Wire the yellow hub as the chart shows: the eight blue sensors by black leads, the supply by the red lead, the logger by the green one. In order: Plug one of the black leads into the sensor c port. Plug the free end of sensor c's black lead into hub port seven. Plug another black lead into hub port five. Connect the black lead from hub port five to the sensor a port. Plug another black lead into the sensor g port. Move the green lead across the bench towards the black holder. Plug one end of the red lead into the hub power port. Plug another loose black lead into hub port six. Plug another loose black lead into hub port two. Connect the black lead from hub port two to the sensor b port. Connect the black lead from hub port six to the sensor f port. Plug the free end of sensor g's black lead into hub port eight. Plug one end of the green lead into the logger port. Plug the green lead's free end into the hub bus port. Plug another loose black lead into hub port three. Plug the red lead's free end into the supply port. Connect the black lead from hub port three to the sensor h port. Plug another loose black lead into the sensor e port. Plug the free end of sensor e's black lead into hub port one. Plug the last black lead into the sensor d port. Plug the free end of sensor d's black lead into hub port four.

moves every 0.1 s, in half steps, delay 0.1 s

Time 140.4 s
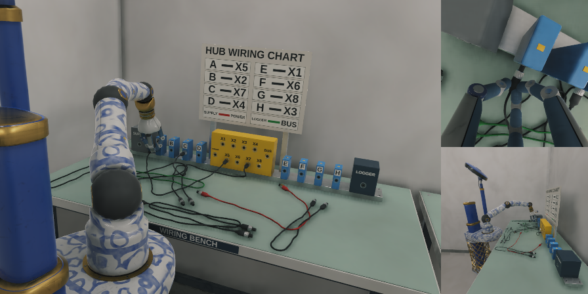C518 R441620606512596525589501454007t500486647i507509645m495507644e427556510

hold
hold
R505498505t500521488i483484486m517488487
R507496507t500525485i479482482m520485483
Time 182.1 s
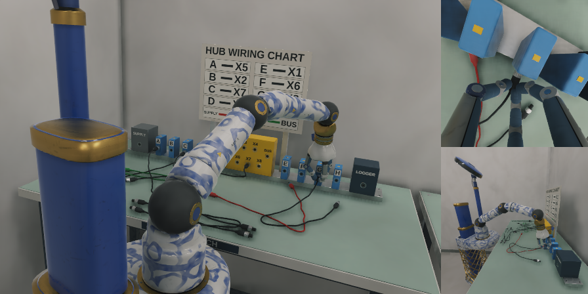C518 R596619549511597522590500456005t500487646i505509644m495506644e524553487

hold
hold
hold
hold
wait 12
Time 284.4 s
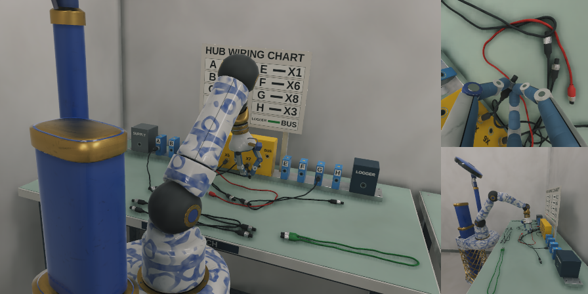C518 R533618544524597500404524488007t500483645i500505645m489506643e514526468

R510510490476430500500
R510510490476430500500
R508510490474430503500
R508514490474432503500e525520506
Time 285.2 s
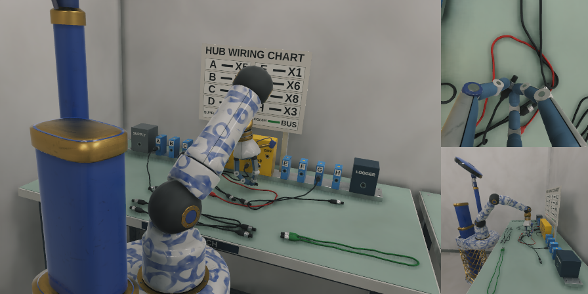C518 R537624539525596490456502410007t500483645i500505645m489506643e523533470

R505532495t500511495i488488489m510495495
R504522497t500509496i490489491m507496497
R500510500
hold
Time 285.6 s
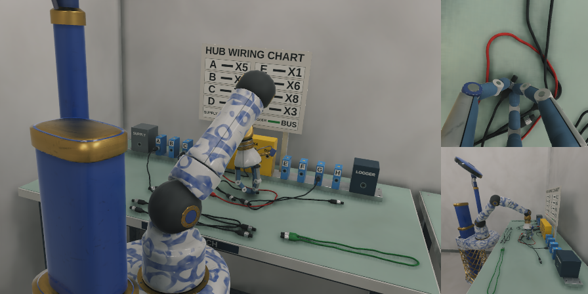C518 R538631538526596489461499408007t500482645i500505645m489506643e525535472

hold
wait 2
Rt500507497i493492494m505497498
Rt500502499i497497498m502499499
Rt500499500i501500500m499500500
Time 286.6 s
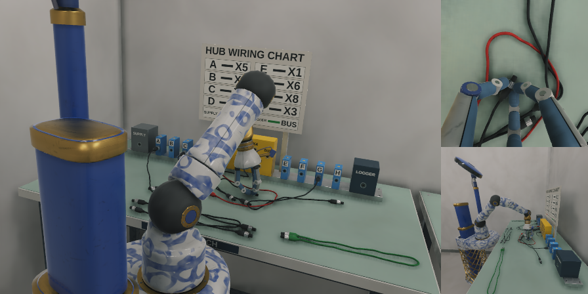C518 R538631538526596489461500408011t500480646i502506646m487507643e525535472

Ri503502500m499501500
Ri503501500m501500500
Rt500501500
Rt500502500m501499500
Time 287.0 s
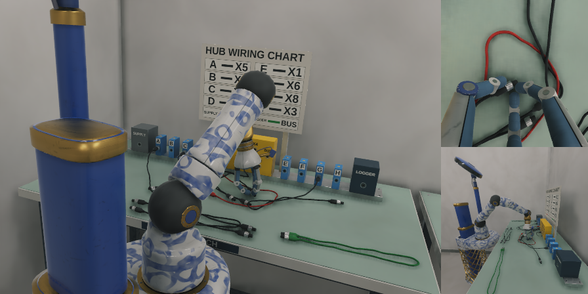C518 R538631538526596489461500408017t500477646i505508645m486508643e525535472

Rt500503500
Ri507502501m498501502
R500498500m497502502
R500494500i506502501
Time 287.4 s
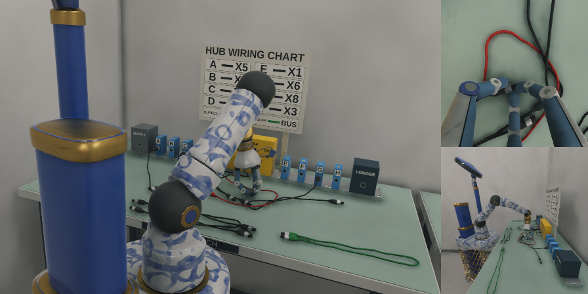C518 R538631538526596489461500408017t500479646i508508646m486508644e525535472

R498486500t500499501i508503501m498502501
R494478501m498502501
R485468507502500502500i506501500m498502501
R475462511m498501501
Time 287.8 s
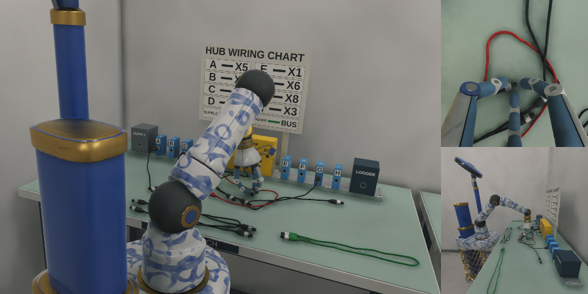C518 R537629538526596489461500408024t500479646i516511647m483510645e524534471

R464466515500500502500
R458474518500500502500
R466484516
R477490510500500502500
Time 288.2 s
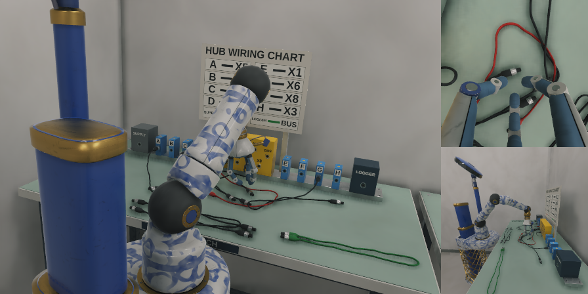C518 R530622542524597490461501408027t500478647i519511646m482511646e520532472

R489496504
hold
R500500500
hold
R500498500
R502486502500506500500
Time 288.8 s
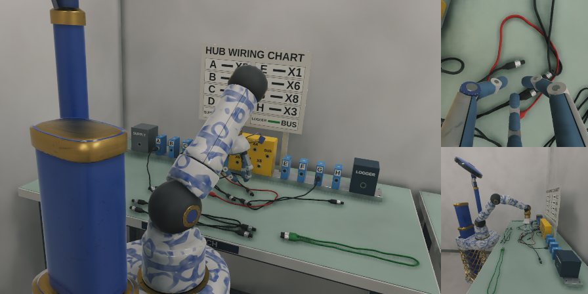C518 R527621543524597490461500408027t500478647i519511646m482511646e520533473

R502472502500516502500
R503456504500528502500
R505442507500538502500
R510430521500548502500
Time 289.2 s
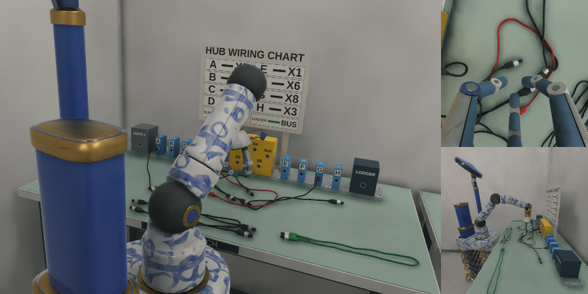C518 R528616543522597488451500413027t500478647i519511646m482511646e519532472

R516434532500558502500
R518492533498562500500
R515556528496560499500
R509580519496552499500
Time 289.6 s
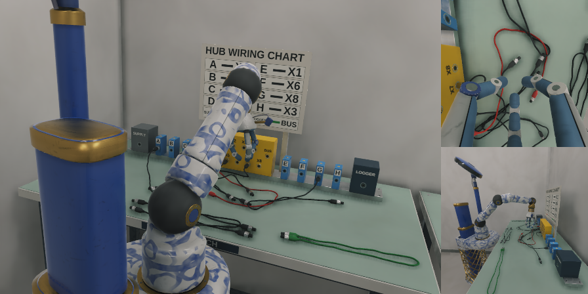C518 R530605548515597482422500438027t500478647i519511646m482511646e517536479

R504568509498538498500
R500548502500522498500
R500530500
R500514498
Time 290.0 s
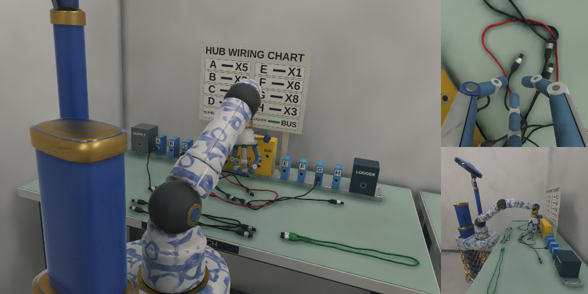C518 R531619551510597476407500463027t500478647i519511646m482511646e518545486

R500504500
hold
R500500500
R502500498
R503508491
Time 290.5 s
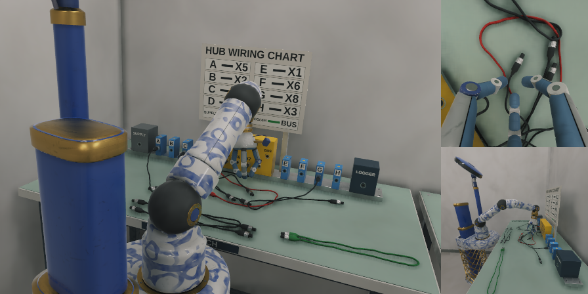C518 R531621551510597476407500463027t500478647i519511646m482511646e519546486

R505518485
R509532480
R508540478498498502500e521504490
R505538483
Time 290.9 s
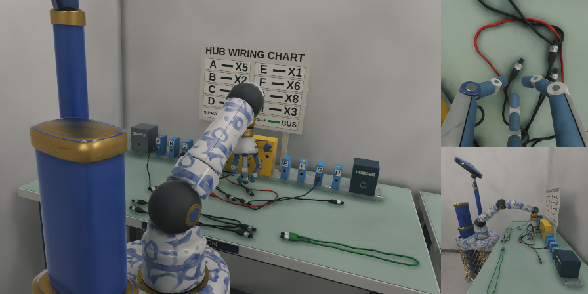C518 R533627547509597476407500463027t500478647i519511646m482511646e521545484

R504530489500500500500
R502518498
R500510500
R500504500
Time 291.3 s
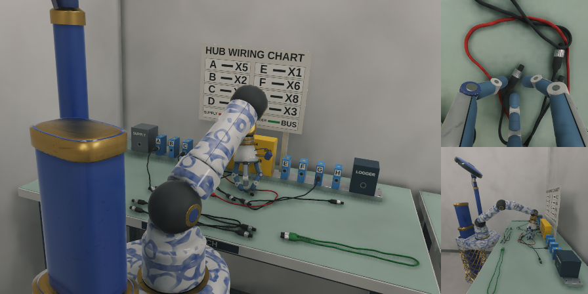C518 R533632546509597476407500463027t500478647i519511646m482511646e523546484

hold
Rm498501501
hold
R500502500t500503500i498499500m501499501
R500504500502500498500t500505500i496498500m503498501
R500508498505500493500t500505500
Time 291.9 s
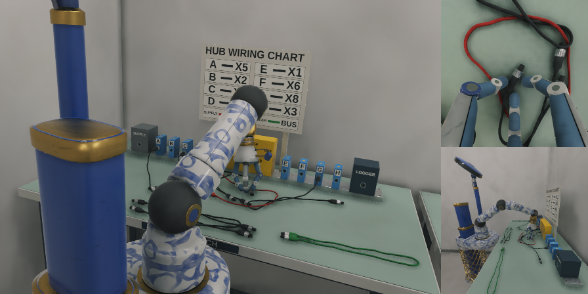C518 R533632546509597476407500463025t500480647i518511646m483510646e523546484

R500510498506500491500t500505500i496498500m503498501
R500510498506500491500t500501500i496497500m502498501
R500512498504500491500t500499500i496497500m502499501
R502512498503500493500t500505498i496497498m500499500
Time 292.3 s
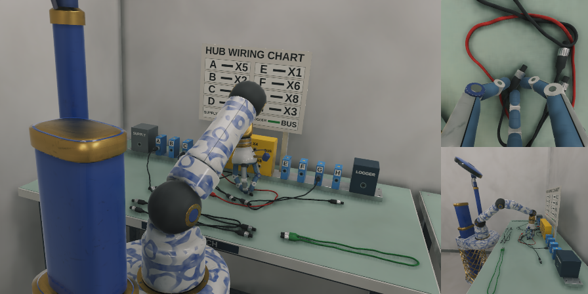C518 R533633546515597481407507463015t500483647i515510647m490506645e521543482

Rt500513495i490493494m505496497
Rt500518491i484489489m511492492
Rt500518491i482488488m515490490
hold
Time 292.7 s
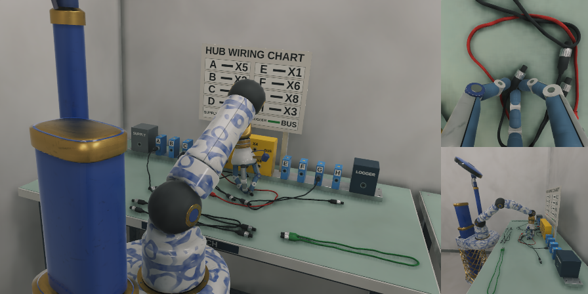C518 R533633546518597482407510463008t500485646i508509644m493506643e521542482

Ri488488491
hold
R500502498
R500494498
R500480498
R500466500t500514493i491490494m509492494
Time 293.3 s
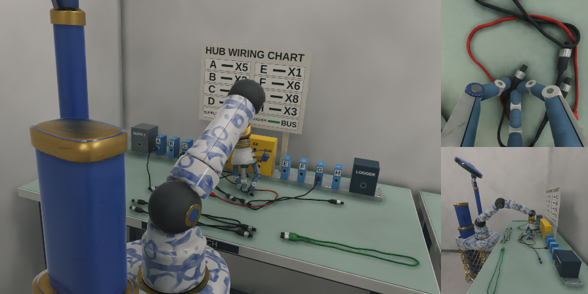C518 R533633546517597482407510463008t500485646i507509643m494506643e520542482

R500454500t500512495i494492496m506494496
R500450500
R500454498
R500462500t500513494i493491495m507493495
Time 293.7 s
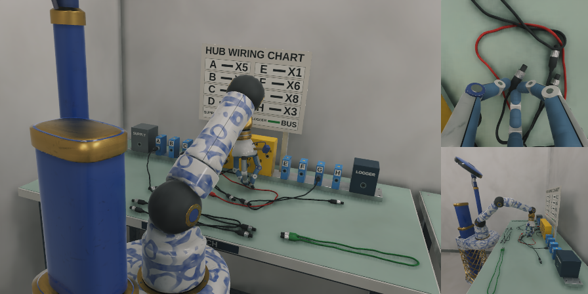C518 R533623545517597482407510463008t500484647i507509644m494506644e519538479

R502478500
hold
hold
hold
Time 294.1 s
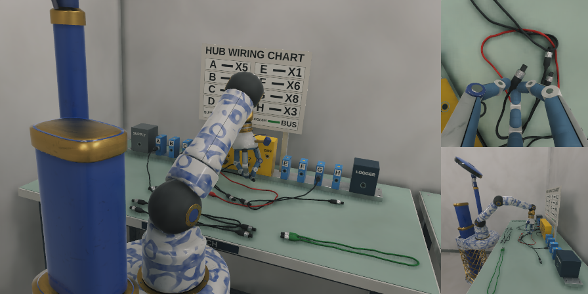C518 R533619545517597482407509463008t500484647i507509644m494506644e518537478

R498496500504508497500
R498492502508520497500
R498484502509534494500
R498480502513546494500
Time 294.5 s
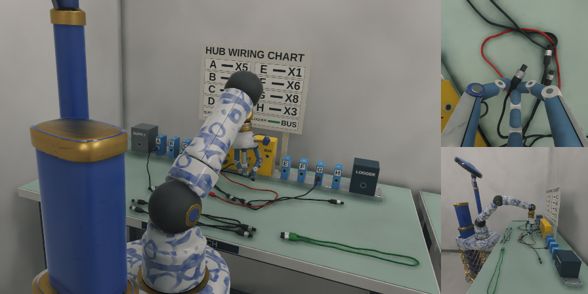C518 R533618546517597483405512470008t500484647i507509644m494506644e518536478

R497474505519558493500t500514493i492491494m508493494
R495470505523568492500t500516492i491490493m510492493
R495470507523574492500t500517491i489488491m512490491
R495470507523576494500t500518491i488488491m513490491
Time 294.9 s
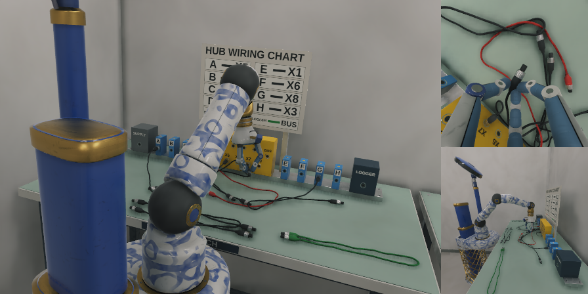C518 R532613547517598489402518512008t500485647i507509644m494506643e515532475

R492470510524578496500
R492470512522576498500
R490474514522576500500
R489476516525576502500
